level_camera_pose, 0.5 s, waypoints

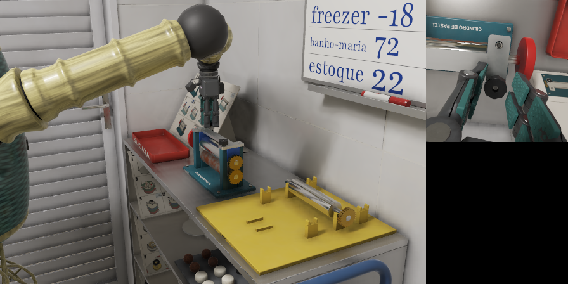R -18 369 1416, 0 100 0, -23 0 97, 37. Base. Camera 546, -1 30 95, 100 2 0
R495592604500600500477500597037 B500500500

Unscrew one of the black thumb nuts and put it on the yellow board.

R495592604500600499572500570037
